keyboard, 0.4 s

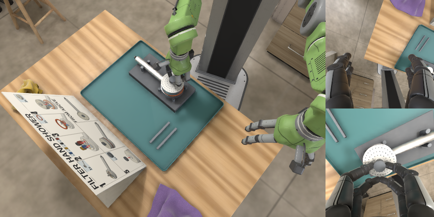R 45 779 447, 0 100 0, -42 0 91, 21, tips 19 -19 147, 18 19 146, -18 5 142, -18 -6 142. L 280 593 144, 0 100 0, -93 0 37, 126, tips 18 74 147, 18 -74 147, -18 -74 147, -18 74 147. Base. Camera 887, -1 92 38, 100 1 0

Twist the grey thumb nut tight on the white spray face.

R> a1 f1 s14 e48 x15 thumb 0 1 0 index 0 -2 -1 middle 0 -1 0
